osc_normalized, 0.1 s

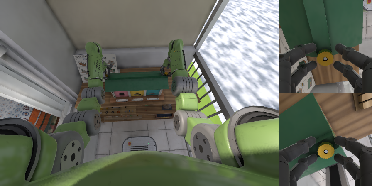R 649 -265 266, 0 0 -100, -47 -88 0, 32, tips 19 -24 147, 18 24 147, -18 23 147, -18 -24 146. L 647 257 265, 0 0 -100, -98 20 0, 32, tips 19 24 146, 18 -24 146, -18 -24 146, -18 24 147. Base. Camera 102 -3 886, 50 -3 -87, -5 -100 0

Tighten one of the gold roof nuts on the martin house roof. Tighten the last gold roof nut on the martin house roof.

[0.000, 0.000, 0.000, 0.000, -0.005, 0.321, 0.48, 0.000, 0.000, 0.000, 0.000, 0.000, 0.000, 0.000, 0.000, 0.000, 0.000, 0.000, 0.000, 0.004, 0.000, 0.001, 0.000, -0.006, 0.327, 0.49, 0.000, 0.000, 0.000, 0.000, 0.000, 0.000, 0.000, 0.000, 0.000, 0.000, 0.000, 0.000, 0.000, 0.000, 0.000]
